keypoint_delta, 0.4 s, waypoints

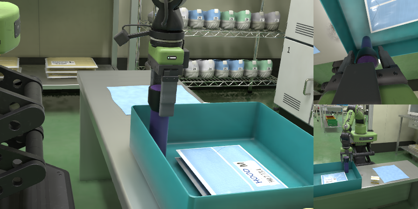R 28 275 805, 0 100 0, 23 0 -97, 73. Camera 400, 2 33 95, 100 -7 0

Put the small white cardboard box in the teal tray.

R500499501499500507502500494
